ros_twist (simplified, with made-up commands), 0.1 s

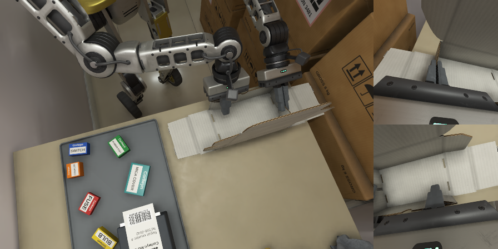R 528 -17 46, 39 -18 -90, -43 -90 0, 0. L 637 121 43, 78 -37 -50, -42 -91 1, 2. Base. Camera 607 -250 642, -20 19 -96, 67 74 1

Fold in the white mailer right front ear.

right_twist: {linear: {x: 0.006, y: 0.029, z: 0.004}, angular: {x: -0.04, y: -0.08, z: 0.00}}
right_gripper: {position: 0.000}
left_twist: {linear: {x: 0.000, y: 0.000, z: 0.000}, angular: {x: 0.00, y: 0.00, z: 0.00}}
left_gripper: {position: 0.000}
cmd_vel: {linear: {x: 0.000, y: 0.000}, angular: {z: 0.00}}
